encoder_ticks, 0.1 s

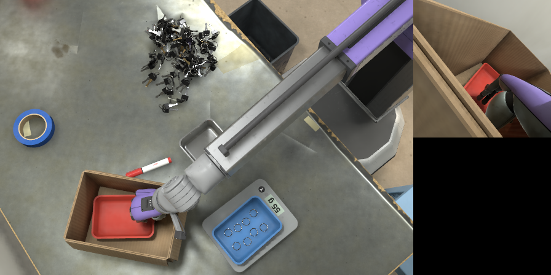R joints -3 78 323 -23 -54 46, 922 -4 49, -8 4 -100, 83 -55 -9, 24, tips 15 28 122, 24 67 123, 7 67 123, -8 31 75, -18 31 68. Torso joints 703. Camera 913 213 1196, -20 -25 -95, -80 60 1
2019,2939,323,1788,1434,2567,24,15,28,122,24,67,123,7,67,123,-8,31,75,-18,31,68,703

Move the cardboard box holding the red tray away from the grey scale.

2019,2939,323,1788,1434,2567,24,15,28,122,24,66,123,7,67,123,-9,31,78,-18,32,71,703
